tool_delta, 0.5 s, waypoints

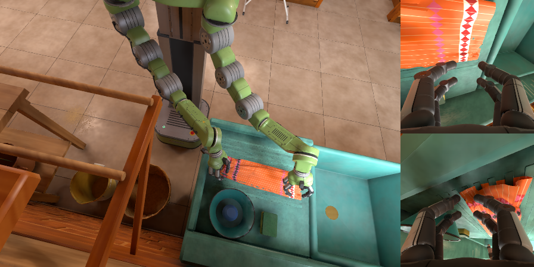R 154 908 195, 29 88 -38, 61 13 78, 24, tips 19 -20 146, 18 20 147, -18 20 147, -18 -20 147. L 491 871 107, 25 88 -40, 93 -33 -14, 39, tips 18 28 147, 18 -28 146, -18 -28 147, -18 28 147. Camera 938, 5 91 40, 100 -6 0

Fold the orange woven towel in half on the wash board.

R500500500500500500485t500509500i500492500m500490500r500510500 L500506504497507528487t500492500i500507500m500507500r500492500
